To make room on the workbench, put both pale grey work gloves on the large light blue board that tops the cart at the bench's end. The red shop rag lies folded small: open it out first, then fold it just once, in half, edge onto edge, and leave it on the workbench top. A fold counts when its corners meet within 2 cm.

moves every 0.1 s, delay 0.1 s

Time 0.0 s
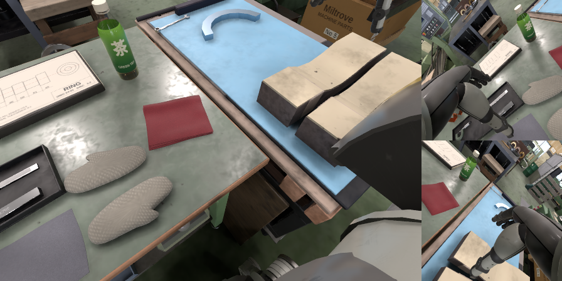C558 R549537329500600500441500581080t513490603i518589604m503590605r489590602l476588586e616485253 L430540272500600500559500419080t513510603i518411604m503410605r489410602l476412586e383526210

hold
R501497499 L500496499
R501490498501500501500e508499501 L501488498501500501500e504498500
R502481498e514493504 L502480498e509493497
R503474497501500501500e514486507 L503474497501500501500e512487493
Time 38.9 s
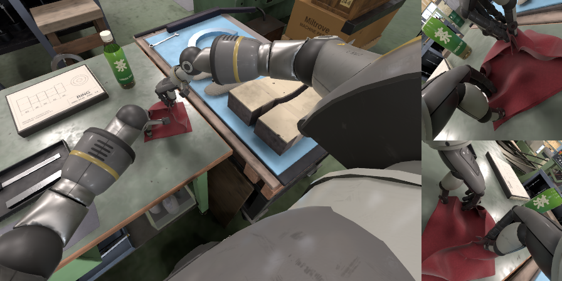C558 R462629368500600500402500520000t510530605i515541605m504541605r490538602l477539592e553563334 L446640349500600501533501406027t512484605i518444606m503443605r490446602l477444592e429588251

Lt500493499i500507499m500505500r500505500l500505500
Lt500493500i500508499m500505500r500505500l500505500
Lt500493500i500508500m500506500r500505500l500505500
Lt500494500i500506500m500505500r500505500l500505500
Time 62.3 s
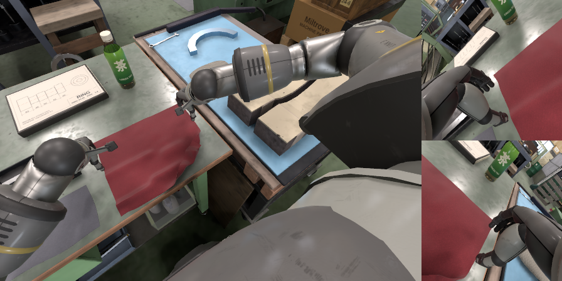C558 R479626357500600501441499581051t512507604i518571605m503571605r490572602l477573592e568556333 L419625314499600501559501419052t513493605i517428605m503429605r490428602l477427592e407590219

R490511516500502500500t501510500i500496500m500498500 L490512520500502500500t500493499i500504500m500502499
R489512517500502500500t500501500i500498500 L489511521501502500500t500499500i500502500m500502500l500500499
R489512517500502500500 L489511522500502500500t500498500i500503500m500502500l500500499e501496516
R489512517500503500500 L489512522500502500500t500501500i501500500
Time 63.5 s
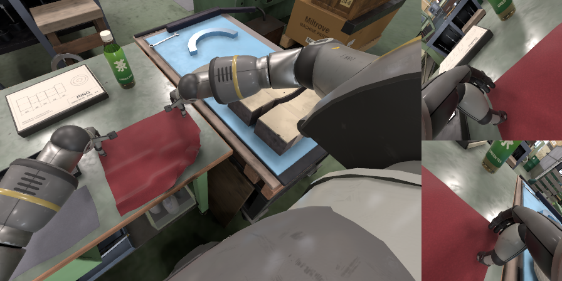C558 R470640371500600500446500584046t513510604i518568605m503569605r490569602l477571592e553564333 L410640331500600501554501416046t513490604i518431605m503432605r490431602l477429591e412589232

R500503500
hold
Rm501500500
hold
Lm500499500
Rt501500501i500501500 L500504499
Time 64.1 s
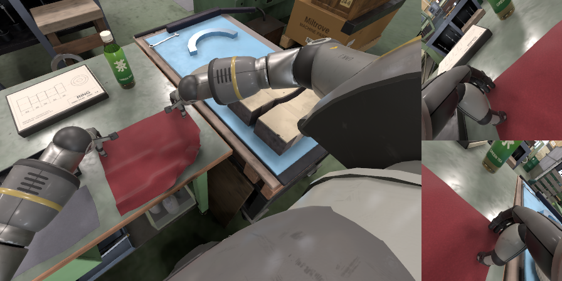C558 R470640371500600501446499584046t512510605i517569605m504569605r490569602l477571592e553564334 L410641332500600501554501416046t512490604i518431605m503431605r490431602l477429591e412589233

Rm500500501
hold
L499504500
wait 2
Rt501501500i500498500m500498500r500498500l500498500 Lt501498500i500502500m500501500r500502500l500504500
Rt500504500i500495500m500495500r500495500l500495500 Lt501495500i500505500m500505500r500505500l500507500
Rl500495500
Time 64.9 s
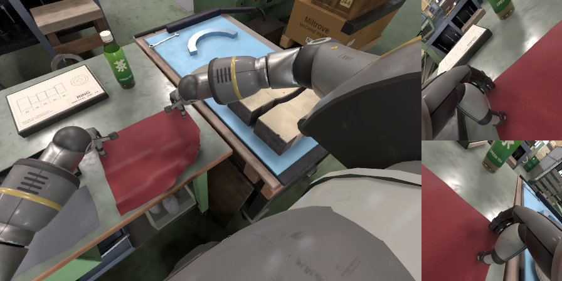C558 R470640371500600501446499584045t512510605i517568605m504568605r490568602l477570592e553564334 L410641332500600501554501416046t512490604i518432605m503432605r490431602l477431591e412589233

Rt500504500i500495500m500495500r500495500l500495500 Li500505500m500505500r500505500l500507500
Rt501504500i500495500m500495500r500495500l500495500 Lt500495500i500505500m500505500r500505500l500506500
Ri500495500m500495500r500495500l500495500 Li500505500m500505500r500505500l500506500
Rt501505500i500495500m500495500r500495500l500495500 Lt500495500i500505500m500505500r500505500l500505500
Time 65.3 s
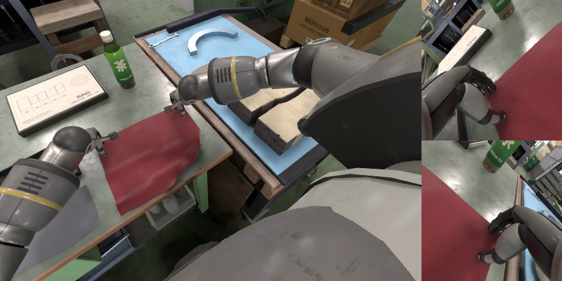C558 R470640371500600500446500584037t512512605i517562605m504562605r490562602l476563592e553564334 L410640332500600501554501416037t512488604i518438605m503438605r490438602l477440591e412589233

Rt501505500i500495500m500495500r500495500l500495500 Lt501495500i500505500m500504500r500504500l500505500
Rt501506500i500495500m500495500r500495500l500495500 Lt501495500i500505500m500504500r500504500l500505500
Rt500506500i500495500m500495500r500495500l500495500 Lt501495500i500505500m500504500r500504500l500504500
Rt500507500i500494500m500495500r500495500l501495500 Lt500495500i500505500m500504500r500504500l500504500
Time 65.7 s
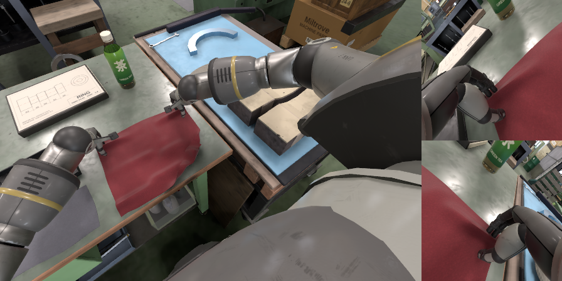C558 R470640371500600500446500584028t512515605i517557605m504556605r490556602l476557592e553564334 L410640332500600501554501416029t512485604i518444605m503443605r490443602l477446591e412589233

Rt500507500i500494500m500495500r500495500l501495500 Lt500495500i500505500m500504500r500504500l500504500
Rt500508499i500494500m500495500r500495500l500495500 Lt500494500i500505500m500504500r500504500l500504500
Rt501508499i500494500m500495500r500495500l500495500 Li500506500m500504500r500504500l500504500
Rt501508500i500494500m500495500r500495500l500495500 Lt501494500i500506500m500505500r500504500l500504500
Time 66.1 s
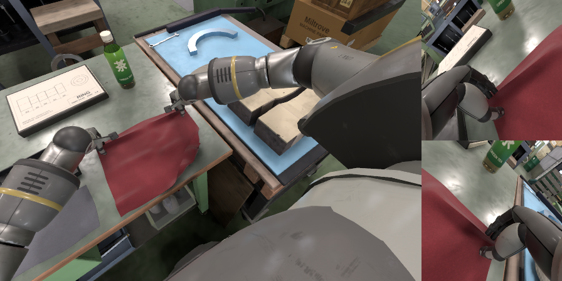C558 R470640371500600500446500584016t512521605i517550606m504550605r490550602l477551592e553564334 L410640332500600502554501416020t512481604i518449606m503448605r490448602l477451591e412589233

R501504500t500506500i500494500m500495500r500495500l500495500 Lt501494500i499506500m500505500r500504500l500504500
Rt500505500i500493499m500495500r500495500l500495500 Lt501494500i499506500m500505500r500505500l500504500
Rt500507499i500493498m500495499r500495500l500495500 Lt500494500i500506499m500505500r500505500l500504500
Rt500508499i500493498m500494499r500495500l500495500 Lt500494500i500507498m500505500r500505500l500504500
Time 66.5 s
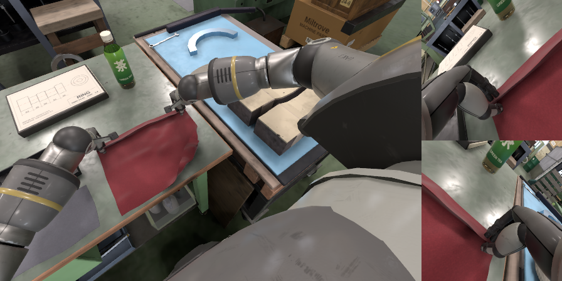C558 R470640371500600501446499584006t512526605i518544606m504545606r490544602l477545592e553564334 L410640332500600502554502416008t512476605i517456606m503454605r490453602l477455591e412589233

Rt500504500i500496499m500494500r500495500l500496500 Lt500493500m500505500r500505500l500504500
Rt500505499i500498499m500496499 Lt500497500m500505500r500505500
Rt501513497i499494498 Lt501493498i500502499m500501499r500505500
Rt502521493i499490496m500495497 Lt501485496i499506498m500503498
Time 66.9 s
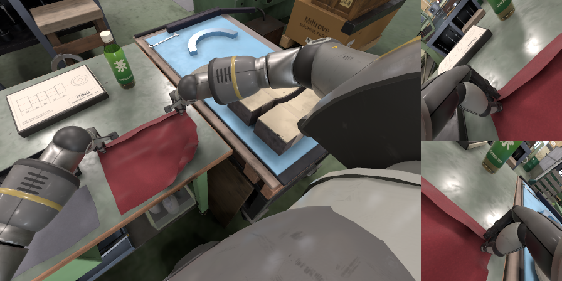C558 R470640371500600501446499584004t512525606i518542605m503542606r490539602l476540592e553564334 L410640332500600502554502416004t512475606i518459605m503458606r490459602l477460591e412589233

Rt503526491i498488495m500494497 Lt502478493i499509496m501505497
R501503500i498489495 L499504499t502477492i498511495
R501498500 L499499499
R501491501m501495498 L499492499
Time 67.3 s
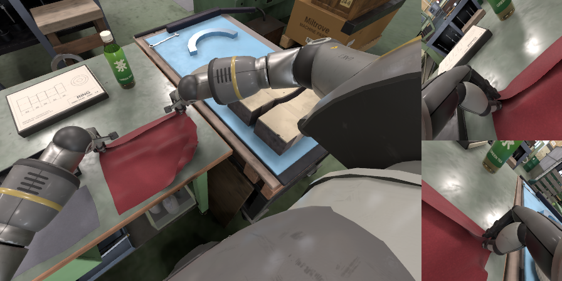C558 R470640371500600500446500584000t513530605i520540605m503540605r490538602l476540592e553564334 L411640332500600502554501416000t512470605i516458605m504458605r490462602l477460591e412589233

R501483501t502522492 L499483499
R500479500 L500477499
R501483499 L500481499e493492501
R500489500m501495497 L500488500
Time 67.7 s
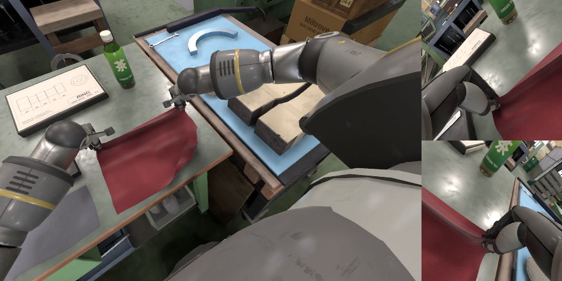C558 R470633371500600501446499584000t513531605i520540605m503539605r490538602l476540592e556560335 L410632331500600502554502416000t511469604i514458605m504459605r490462602l477460591e409587232

R500495500 L500494500499501500500
hold
hold
hold
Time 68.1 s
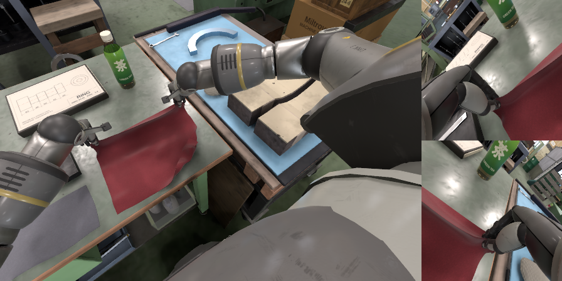C558 R470631371500600500446500584000t513531605i520540605m504539605r490538602l476540592e556560335 L410630331499600501553501415000t511469604i514458605m504459605r490462602l477460591e408586232

R500501500
hold
R500502500
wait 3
R500492497 L501492496500499500500
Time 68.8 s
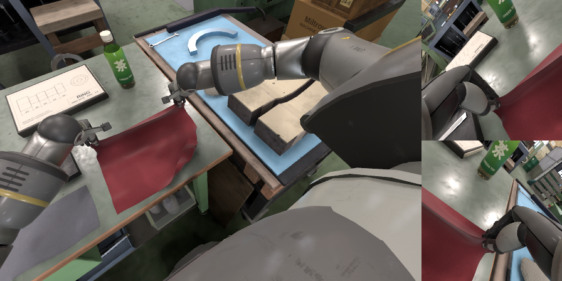C558 R470631371500600500446500584000t513531605i520540605m504539605r490538602l476540592e556560335 L410630331500600501553501415000t511469604i514458605m504459605r490462602l477460591e409586232

R500481494499499499500 L501482492499498499500
R500470491498498499500e507483505 L502471488498498499500
R500463488497497498500e508479505 L503464484497497498500
R503460485496497498500e510480504 L505460481497497498500
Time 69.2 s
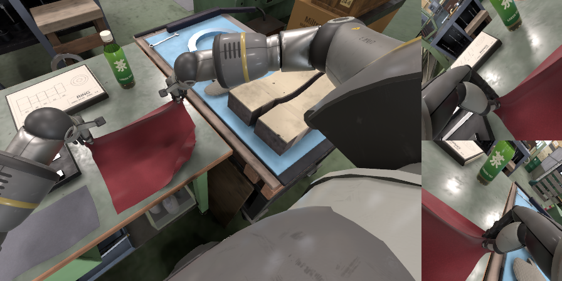C558 R470619367502600498444503583000t513531605i520540605m504539605r490538602l476540592e559553336 L411618326501600498556498417000t511469604i514458605m504459605r490462602l477460591e405584230

R505458482497497498500i496489495e512480502 L508459479497498498500
R509460479497498497500 L511461477496498498500
R512461477497499498500 L513462476496499498500
R516465475496499498500 L516465474496499497500
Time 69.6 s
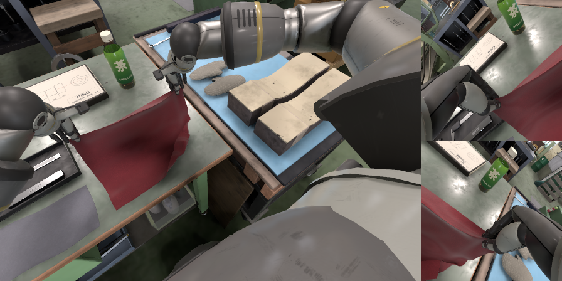C558 R474601358505600494442508581000t513531605i520540605m504539605r490538602l476540592e565545337 L416601316504600494559493419000t511469604i514458605m504459605r490462602l477460591e401580229

R518467474496499497500 L518467473497499497500
R519468474497500498500 L520468473497500498500e492490502
R520469473497500498500 L520468473497500498500e486480503
R519471474497500498500 L519470474497500498500e483473503
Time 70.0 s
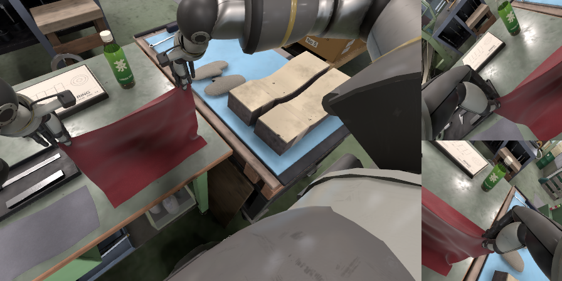C558 R483587346508599489441513580000t513531605i520540605m504539605r490538602l476540592e573539334 L425586303508599490559487420000t511469604i514458605m504459605r490462602l477460591e397575228

R516474477497500498500 L517473476497500498500e484472504
R512480483498500498500 L513480482497500498500e487476504
R508487489 L509487489e491480503
R504494495 L505494495e495489501
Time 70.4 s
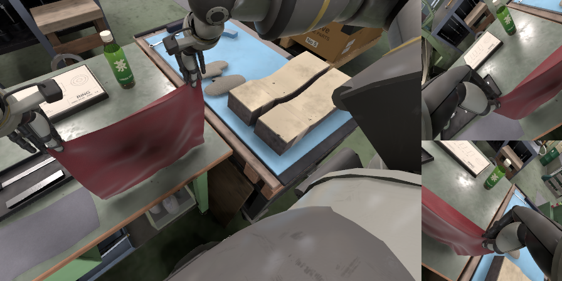C558 R489578338510599487442517580000t513531605i520540605m504539605r490538602l476540592e578535333 L431577295510599487559484421000t511469604i514458605m504459605r490462602l477460591e391564229

R502498498499500500500 L501498498
R500500500 L500500500
hold
hold
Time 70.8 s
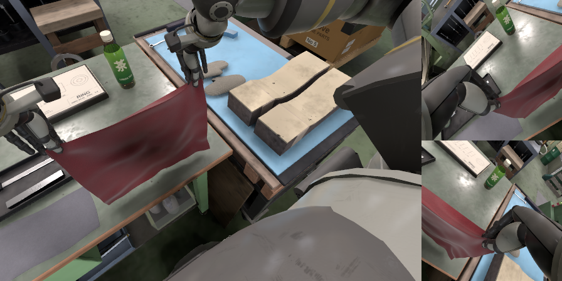C558 R489577337510598486442517579000t513531605i520540605m504539605r490538602l476540592e578535333 L431576295510599487558483421000t511469604i514458605m504459605r490462602l477460591e391563230

hold
hold
hold
R500500500
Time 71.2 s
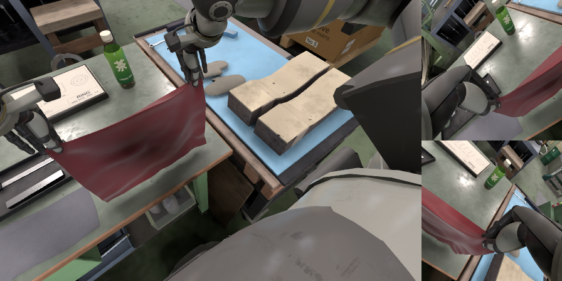C558 R489577338510599486442517579000t513531605i520540605m504539605r490538602l476540592e578535333 L431576295510599487558483421000t511469604i514458605m504459605r490462602l477460591e391563230

hold
hold
hold
hold
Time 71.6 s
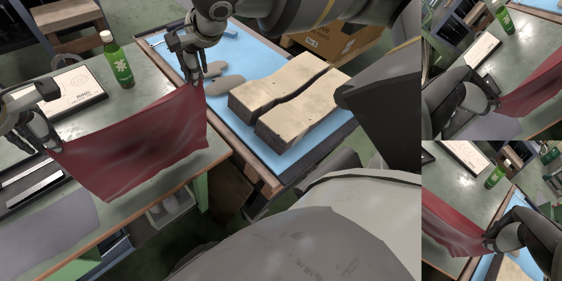C558 R489577338510599486442517579000t513531605i520540605m504539605r490538602l476540592e578535333 L431576295510599487558483421000t511469604i514458605m504459605r490462602l477460591e391563230

hold
hold
hold
hold
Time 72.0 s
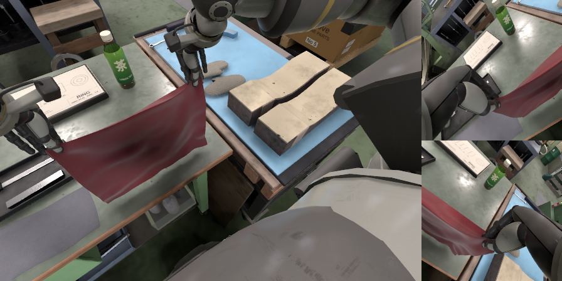C558 R489577338510599486442517579000t513531605i520540605m504539605r490538602l476540592e578535333 L431576295510599487558483421000t511469604i514458605m504459605r490462602l477460591e391563230

R497509505501500500500 L497509504e497497496
R493520510502500501500 L493520509501500501500e495495492
R489528514502500502500 L488527515503500502500e497501491
R487531518503500502500 L486531519503500502500e501508493
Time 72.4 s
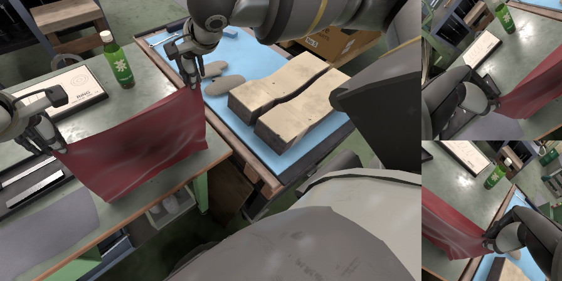C558 R486584342509599488442515580000t513531605i520540605m504539605r490538602l476540592e576538333 L428584299508599489559486420000t511469604i514458605m504459605r490462602l477460591e389563227

R484532522503500502500 L484533522503500502500
R482533525503500502500 L482532524504500503500
R482533526504500503500e483513505 L481533525504500503500
R482532526504500503500e483512504 L481533526504500502500e509515501
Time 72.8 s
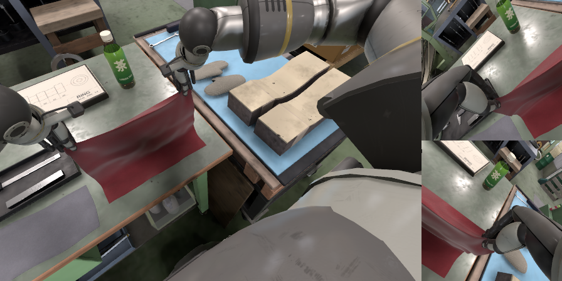C558 R479599352506600493441509580000t513531605i520540605m504539605r490538602l476540592e570544335 L420598309505600493559492420000t511469604i514458605m504459605r490462602l477460591e391568226

R481532526503500503500e481514503 L481533526504500502500
R481533525503500503500 L482532526504500503500
R482532525504500502500 L482531526503500503500
R482530525504500502500 L482530526503500502500
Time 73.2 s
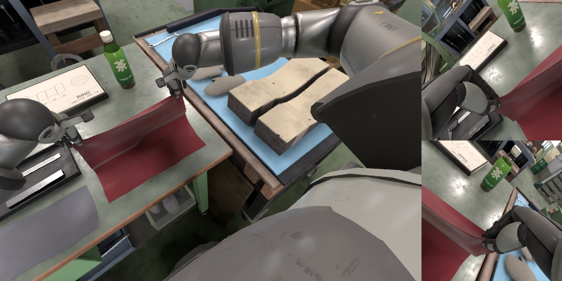C558 R470613364502600498441503580000t513531605i520540605m504539605r490538602l476540592e560551337 L412613321501600498559497420000t511469604i514458605m504459605r490462602l477460591e396573229

R482527524503501502500 L482527525503500502500
R483524523502501502500 L483524523503500502500
R484522523502500502500 L484522522503500501500
R485520522503500502500e478509500 L485520522503500501500
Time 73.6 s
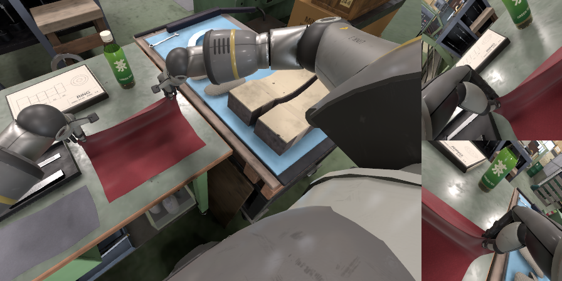C558 R462624374499600501441499581000t513531605i520540605m504539605r490538602l476540592e550557337 L404624331499600501559502419000t511469604i514458605m504459605r490462602l477460591e400576234

R485519520 L485518521
R485518520502500502500 L485517520502500502500
R486517520502500502500 L485517520502500502500
R487517520502500501500 L486517520502500501500e512497519
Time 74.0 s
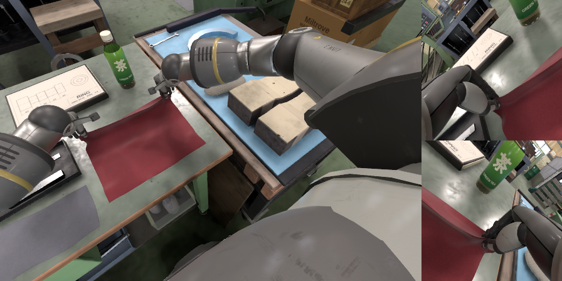C558 R456633383497600504441495581000t513531605i520540605m504539605r490538602l476540592e540561336 L397632340497600504559505419000t511469604i514458605m504459605r490462602l477460591e406577242

R487515517502500501500 L488515517502500501500
R490512513 L490512513
R495506508 L494506507501500501500
L498501503
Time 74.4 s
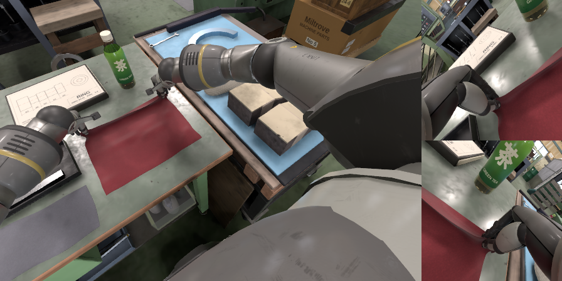C558 R451638389496600505441494580000t513531605i520540605m504539605r490538602l476540592e531564334 L393637346496600506559507419000t511469604i514458605m504459605r490462602l477460591e410575248

hold
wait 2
R500500500t502520492i496491496m500496498r500501500l500501500 Lt503483494i502510496m500504498r500499500l500499501
Rt500508496i497501499m499506500r499510502l498508502 Lt502494497i502502499m499494500r499491501l496492502
Rt500489500i499516502m499520501r499524501l498523502 Lt501511500i502483501m499482501r498476502l497480502
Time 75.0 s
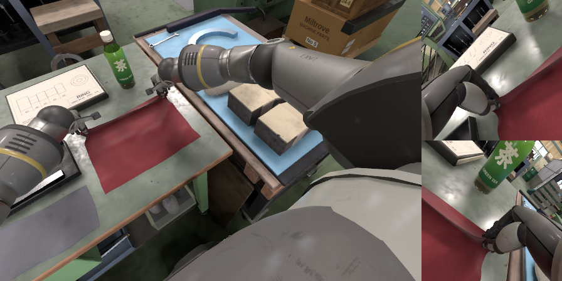C558 R451638389496600505441493581000t512531605i518541605m504540605r489540603l476542592e531564334 L393637347495600506559508420000t512469604i516458605m504458605r489460602l476458593e410576248

Rt501479499i500527501m499530501r498529500l500528500 Lt501521500i502472501m500473500r499474501l499475500
Rt501477500i499526500m500523500r500522499 Lt500523501i502475500m500479500r501481500l503477498
Rt500485500i499518499m500513499r501511499 Lt500515500i501485499m500487499r502491498l502488498
Ri499507499r502504499l502505499 Lt500506500r501493499l502493499
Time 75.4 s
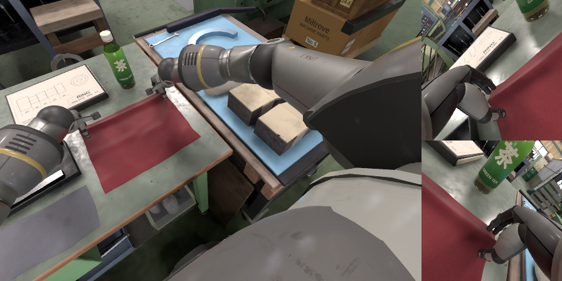C558 R451638389496600505441493581045t513510605i518568606m503568606r489569603l476569593e531564334 L393637347495600506559508420045t512490605i518432606m503433605r489435603l476431592e410576248

Rl501503499 Lt500501500r500495499
hold
hold
R500497500 L500497500
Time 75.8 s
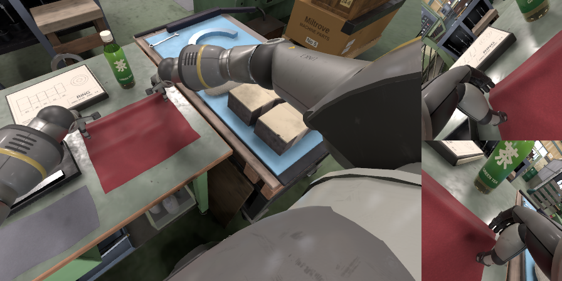C558 R451638389496600505441493581048t513508605i517570606m503569605r490570602l477572592e531564334 L393637347495600506559508420048t512491605i518430605m503431605r489430602l477428592e410576248

R501490501 L499490499
R503481500 L499481497
R506472496 L502473493
R512471489499500499500e524483508 L506471486499500499500
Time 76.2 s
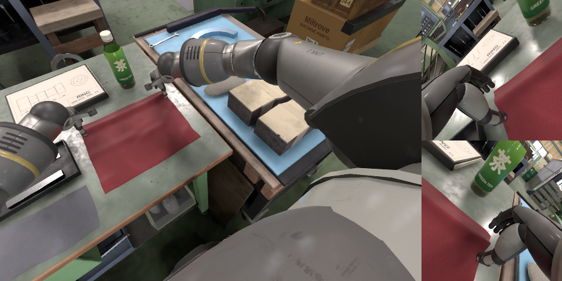C558 R453630389496600506441493581048t513508605i517570606m503569605r490570602l477572592e536561336 L393629345495600506559508420048t512491605i518430605m503431605r489430602l477428592e406574245

R518481478498500499500e530486506 L515481476498500498500
R522493469497500498500 L522493469497500498500i500501500
R523499468497500498500 L524500468497500498500e489505476
R520500472498500499500 L521499473498500498500
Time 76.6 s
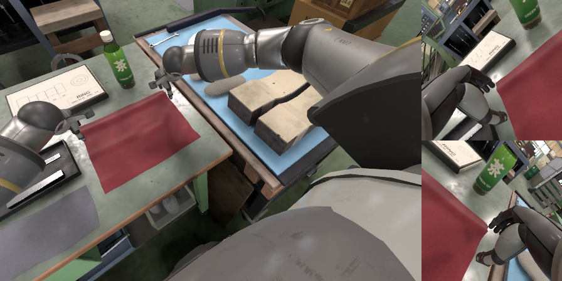C558 R462625377498600502441497581048t513508605i517570606m503569605r490570602l477572592e549557337 L402624333498600503559504419048t512491605i518430605m503431605r489430602l477428592e400575235

R515501479498500499500 L516501479498500499500
R509500487 L509501487498500499500
L504501495
R500501498
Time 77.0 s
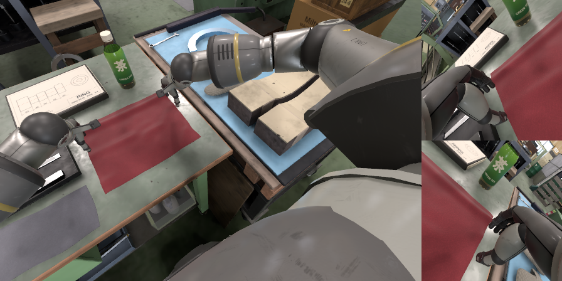C558 R466625371499600501441499581048t513508605i517570606m503569605r490570602l477572592e555557336 L406624326499600501559501419048t512491605i518431605m503431605r489430602l477428592e399576230

hold
R500500500
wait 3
L500499500
hold
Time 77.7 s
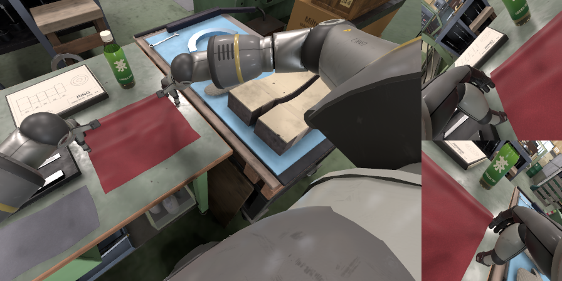C558 R466625370499600501441499581048t513508605i517570606m503569605r490570602l477572592e555557336 L407624327499600501559501419048t512491605i518431605m503431605r489430602l477428592e399576230

hold
hold
R499509499r500499500l500499500 L499511501500501500500t500499500r500501500l500501500
R498519497500501500500t500505500i500498500m500498500 L499521501t501494500i500503500m500501500
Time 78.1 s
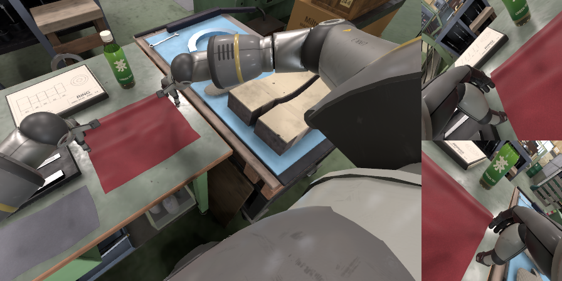C558 R466626371499600501441499581048t513508605i517570606m503569605r490570602l477572592e554557336 L406626327499600501559501419048t512491605i518431605m503431605r489430602l477428592e399577231

R498524496t500501500i500499500m500499500 L499527501500501500500t500499500i500501500
R498524497500502500500t500505500i500498500m500498500 L499526501
R499521498t500499500i501500500m500501500e492508498 L500521500500501500500
R500517499 L499515500
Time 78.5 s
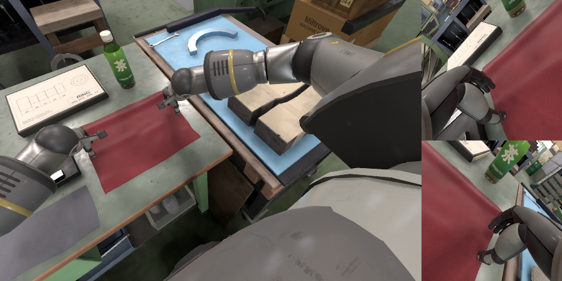C558 R465637369499600500443499582043t513512605i518568606m503568605r490569602l477571592e551562334 L406636327499600500557501418045t513489605i518432605m503431605r489431602l477429592e402580231

R500511500i500501500m500501500 L499511500
R500509499 L501509500
R500507500 L501507500e500500501
R500506500 L500506500
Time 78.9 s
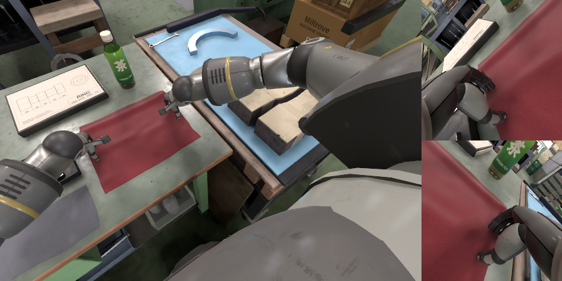C558 R465640369499600501443499582046t512510605i518569606m503569605r490569602l477571592e550564334 L406640327499600501557501418045t512490605i518432605m503431605r489431602l477429592e403581231

R501505500 L499505500
hold
hold
Rt500503500i500497500m500496500r500497500l500496500 Lt500497500i500503500m500503500r500504500l500502500
Rt500505500i500495500m500495500r500495500l500495500 Lt500495500i500505500m500505500r500505500l500504500
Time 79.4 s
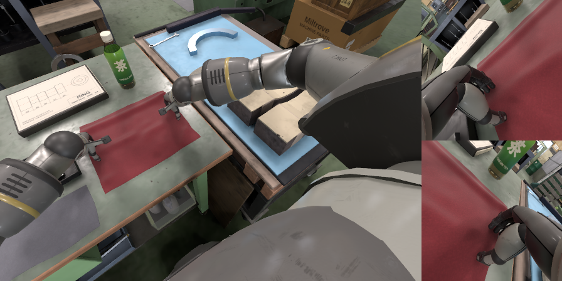C558 R465640369499600500443499582046t512510605i518569606m503569605r490569602l477571592e549564334 L406641328500600501557501418046t512490604i518432605m503432605r489431602l477429592e403581232

Rl500495500 Lr500505500
Ri500495500m500495500r500495500l500495500 Li500505500m500504500r500505500l500504500
Ri500494500m500495500r500495500l500495500 Lt501495500i500505500m500504500r500505500l500504500
Rt501505500i500494500m500495500r500495500l500495500 Li500505500m500504500r500505500l500504500
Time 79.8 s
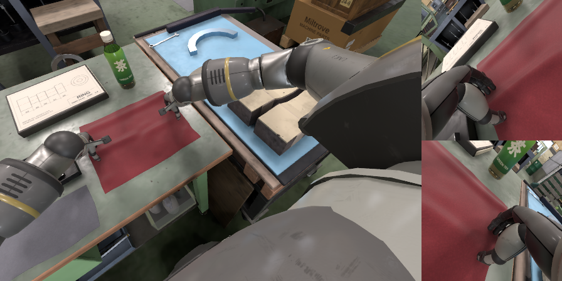C558 R465640369499600500443499582040t512511605i518564606m503563605r490563602l477564592e550564334 L406640328500600501557501418040t512489604i518437605m503437605r489437602l477434592e403581232

Rt501500500i500494500m500495500r500495500l500495500 Lt501495500i500505500m500504500r500505500l500504500
R501505500i500494500m500495500r500495500l500495500 Lt501495500i500506500m500504500r500505500l500504500
Ri500494500m500495500r500495500l500495500 Lt501495500i500506500m500504500r500505500l500504500
Ri500493500m500495500r500495500l500495500 Lt501494500i500506500m500504501r500505500l500504500
